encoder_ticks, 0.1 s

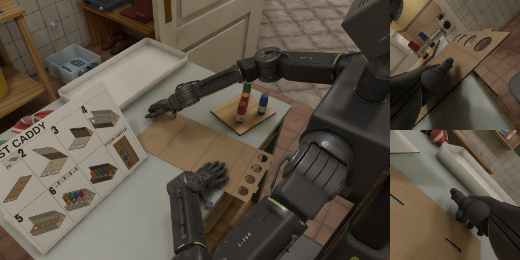R joints 73 5 -97 58 39 -52 71, 660 26 0, 9 1 -100, 99 8 9, 0, tips 54 80 67, 19 68 88, 4 71 93, -11 66 89, -26 58 77. L joints 14 62 -44 119 93 -51 -61, 338 154 -24, 0 -19 -98, -1 98 -19, 25, tips 46 -87 62, 21 -119 84, 3 -132 82, -17 -125 79, -34 -103 71. Torso joints 705. Base. Camera 49 641 838, 41 -56 -72, -80 -60 1
2884,2107,940,2709,2491,1454,2852,0,54,80,67,19,68,88,4,71,93,-11,66,89,-26,58,77,2213,2748,1548,3398,3107,1466,1357,25,46,-87,62,21,-119,84,3,-132,82,-17,-125,79,-34,-103,71,705,0,0,2048

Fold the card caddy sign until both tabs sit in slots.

2881,2141,937,2797,2463,1414,2895,0,54,81,66,19,68,89,4,71,93,-11,66,89,-27,59,78,2185,2775,1544,3436,3088,1489,1369,22,46,-87,62,23,-113,90,4,-132,82,-17,-124,79,-33,-104,71,705,0,0,2048
